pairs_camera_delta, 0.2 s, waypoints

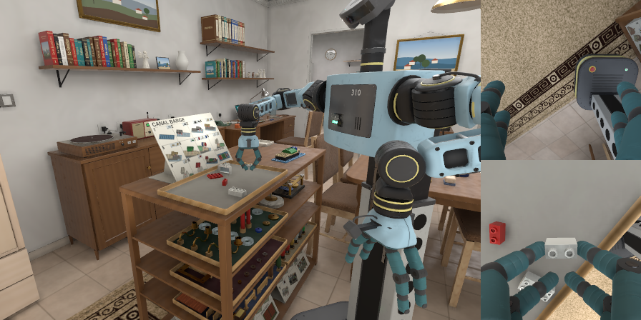R 34 26 1115, 1 96 27, 100 -1 0, 27, tips 18 -21 131, 19 22 131, -19 12 129, -19 -10 128. L 264 217 506, 2 96 27, -30 -26 92, 112, tips 19 66 131, 19 -66 131, -19 -66 131, -19 66 131. Base. Camera 421, -2 -96 -27

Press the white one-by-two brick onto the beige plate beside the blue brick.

R: position x=+14 y=-10 z=+20 rotation rx=+0.2 ry=+11.7 rz=+3.1 grip=-15 thumb thumb_x=+0 thumb_y=+4 thumb_z=-1 index index_x=+0 index_y=-8 index_z=-2 middle middle_x=+0 middle_y=+4 middle_z=+1 ring ring_x=+0 ring_y=-5 ring_z=+1 | L: position x=+0 y=+0 z=+0 | base forward=+0 left=+0 turn_left=+0.0
